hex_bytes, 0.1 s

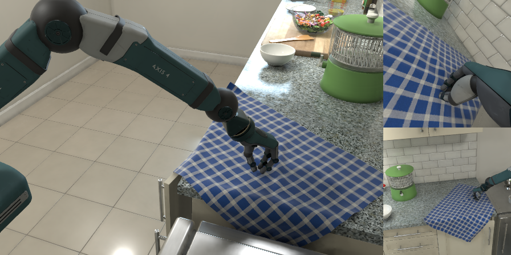R 177 587 711, 1 100 0, 98 -1 20, 3, tips 15 38 124, 21 56 125, 4 56 125. Camera 1523, 0 55 84, 100 -1 0

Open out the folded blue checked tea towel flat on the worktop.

806801822800800800F74800800800800800800800800800
